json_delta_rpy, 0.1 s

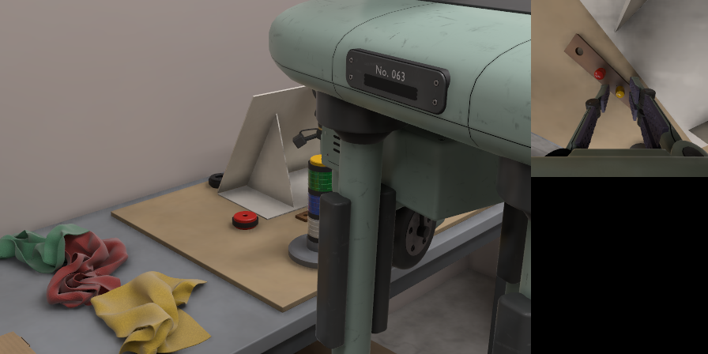R 737 -273 43, 0 0 -100, 85 -53 0, 32. Base. Camera -424 534 613, 82 -45 -35, -49 -87 -2

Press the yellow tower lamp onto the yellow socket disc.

{"arm": {"position": {"x": -0.1, "y": 0.0, "z": -0.6}, "grip": 0.22}}
